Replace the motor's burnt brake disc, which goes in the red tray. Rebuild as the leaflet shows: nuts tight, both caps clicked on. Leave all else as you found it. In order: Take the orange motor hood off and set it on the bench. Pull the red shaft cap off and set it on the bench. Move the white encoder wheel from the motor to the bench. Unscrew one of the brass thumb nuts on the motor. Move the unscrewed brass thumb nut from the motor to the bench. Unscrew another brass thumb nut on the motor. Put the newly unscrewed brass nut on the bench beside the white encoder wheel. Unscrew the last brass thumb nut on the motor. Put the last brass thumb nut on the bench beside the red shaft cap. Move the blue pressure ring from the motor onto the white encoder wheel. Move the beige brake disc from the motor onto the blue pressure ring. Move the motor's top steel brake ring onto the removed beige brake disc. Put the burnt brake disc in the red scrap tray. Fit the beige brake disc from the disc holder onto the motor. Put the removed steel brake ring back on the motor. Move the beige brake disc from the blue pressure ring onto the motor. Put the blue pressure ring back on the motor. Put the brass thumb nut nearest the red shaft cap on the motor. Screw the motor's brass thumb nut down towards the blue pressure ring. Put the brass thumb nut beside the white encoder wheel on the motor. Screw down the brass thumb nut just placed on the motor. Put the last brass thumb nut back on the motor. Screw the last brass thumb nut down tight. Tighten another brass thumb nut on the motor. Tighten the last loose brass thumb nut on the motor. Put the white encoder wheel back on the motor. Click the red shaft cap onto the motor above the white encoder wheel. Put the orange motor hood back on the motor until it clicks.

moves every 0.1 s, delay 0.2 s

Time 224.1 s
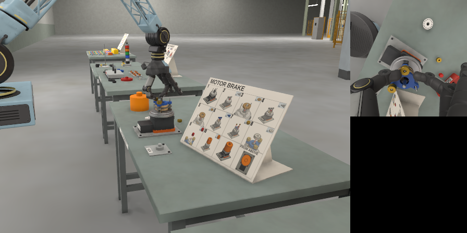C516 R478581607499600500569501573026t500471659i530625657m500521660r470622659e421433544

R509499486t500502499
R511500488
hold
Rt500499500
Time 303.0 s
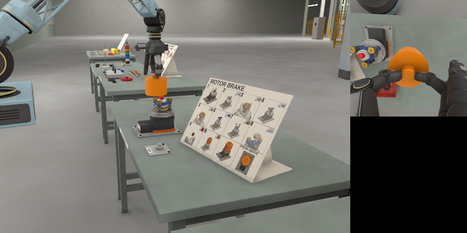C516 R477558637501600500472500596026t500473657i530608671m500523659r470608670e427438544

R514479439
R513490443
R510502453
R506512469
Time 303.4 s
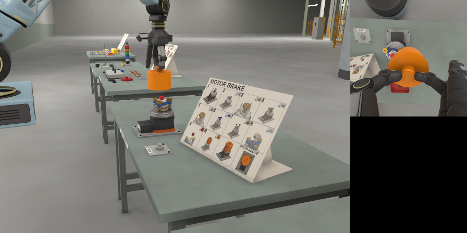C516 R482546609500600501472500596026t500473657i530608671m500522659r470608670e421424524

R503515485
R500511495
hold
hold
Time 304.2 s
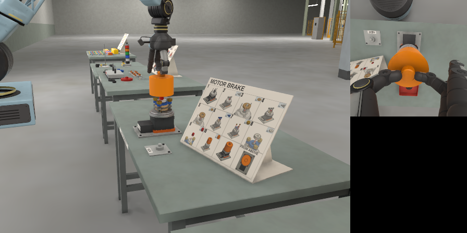C516 R484551598500600500472500596026t500473657i530608671m500522659r470608670e422424520

R499528500
R498527500
R499527500
R500524500
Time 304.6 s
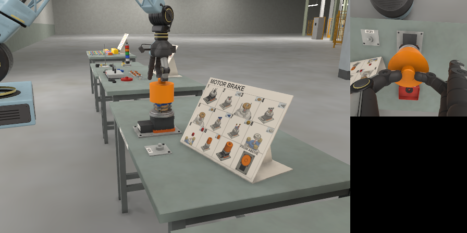C516 R485561598500600498472501596026t500473657i530608671m500522659r470608670e425427523

R500521500
R500516500
R500510499
R499507499
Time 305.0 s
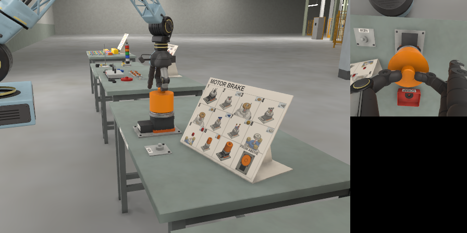C516 R484571598500600498471502596026t500473657i530608671m500522659r470608670e429431526

R500508500
R500508501
R500508500
hold
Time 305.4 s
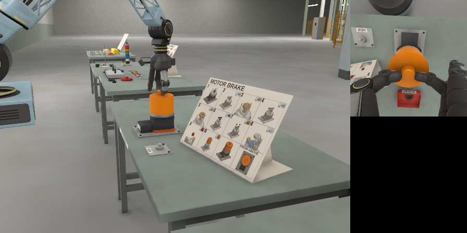C516 R484573598500600499471501596026t500473656i530608671m500523658r470608670e430432527

R500507500
R500505500
R500502500
R500500499
R500499499
R500499499
hold
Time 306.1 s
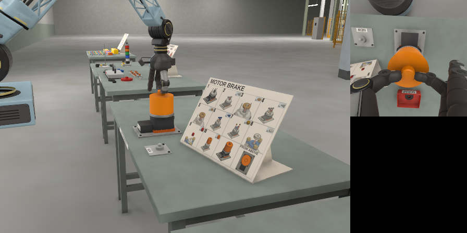C516 R484573598500600498471501596026t500473656i530608671m500523659r470608670e430432526

R500499500t500514494m500477488
hold
R500500500t500511496m500482492
R500501499t500504499m500493498
Rt500499500m500500501
R500502499m500501500
Rt500499499
Rm500500499
Rt500497500m500502500
R500501500t500494501i500506496m500506500r500505496
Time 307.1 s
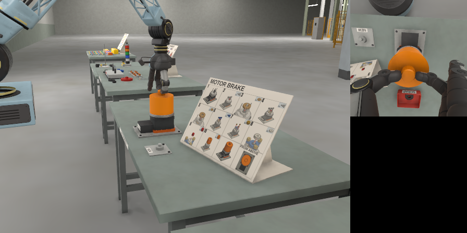C516 R484573598500600498471501596030t500472657i530608671m500525660r470608670e430431526

Rt500493501i500507495m500506500r500508494
Rt500497501r500513490
R500494500t500500501i500511491r500512491
R500482500t500498501m500503501r500509493
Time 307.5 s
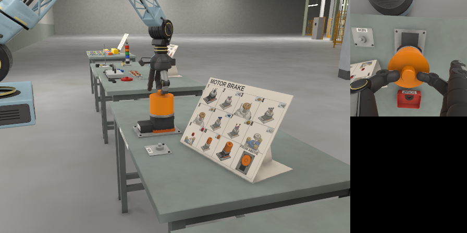C516 R484573598500600498471501596039t500467657i530611668m500529660r470611668e430432526

R498469498t500494505i500509493m500506505
R492462494t500491510i500509492m500509510r500502498
R481463489t500489514i500505496m500509513
R467471483t500491512i500503497m500508512r500501499
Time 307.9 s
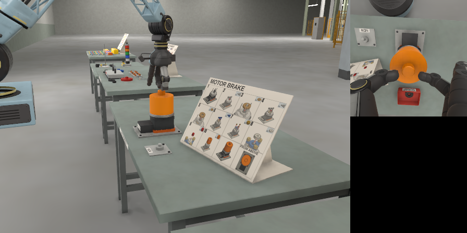C516 R484567598500600499471501596046t500465659i530619662m500534661r470623659e427429525

R457478478
R452485474i500501499m500502503
R452488474t500500501i500504497
R454493475
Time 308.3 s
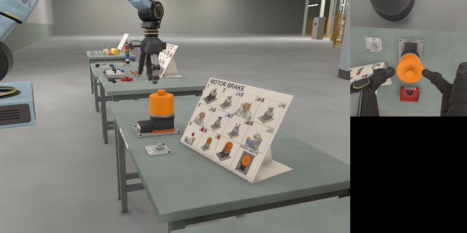C516 R472554592501600499471501596069t500452674i530622659m500545676r470624657e414418518

R459496479i500502498
R469498484
R480498489
R491499494
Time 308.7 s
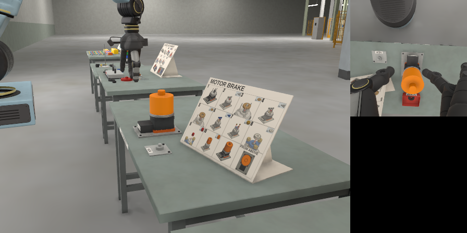C516 R453551582501600499471501596070t500452675i530625657m500545676r470624657e398410511

hold
hold
hold
hold
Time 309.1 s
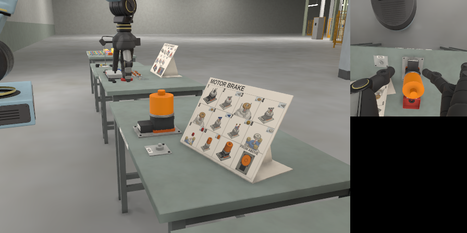C516 R448550579500600499471501596069t500452675i530625657m500545676r470624657e393408509

hold
hold
hold
hold
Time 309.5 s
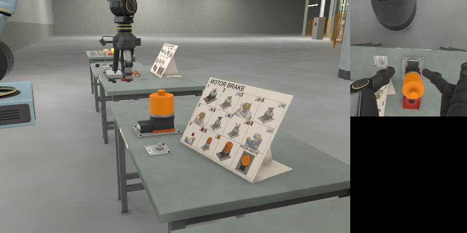C516 R448550579500600498471501596069t500452675i530625657m500545676r470624657e393408509

hold
hold
hold
hold
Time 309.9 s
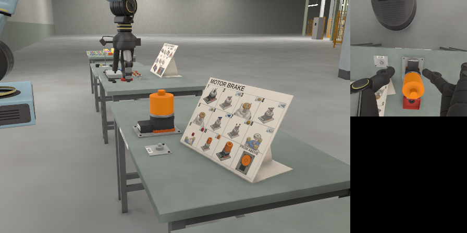C516 R448550579500600498471501596069t500452675i530625657m500545676r470624657e393408509

done
